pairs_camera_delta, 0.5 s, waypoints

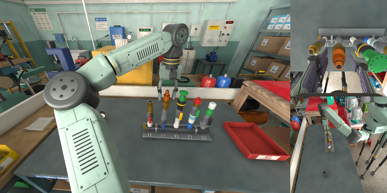R 102 -5 498, 0 84 54, 100 3 -5, 52. Base. Camera 516, 0 -84 -54

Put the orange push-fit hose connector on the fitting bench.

position x=+0 y=+4 z=+1 rotation rx=+0.1 ry=+0.0 rz=+0.0 grip=-34 | base forward=+0 left=+0 turn_left=+0.0
